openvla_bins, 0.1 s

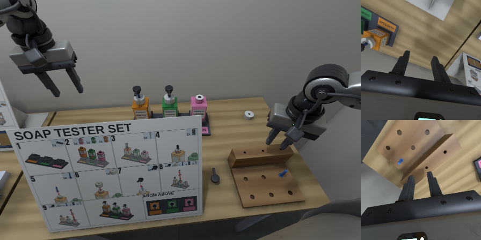R 281 66 478, -1 65 76, -91 -31 26, 30. L -313 -84 456, 0 66 75, -96 21 -18, 50. Base. Head -17 49. Camera 539, 0 -66 -75

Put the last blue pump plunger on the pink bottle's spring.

138 141 128 128 128 128 69 128 128 128 128 128 128 116 128 128 128 128 128
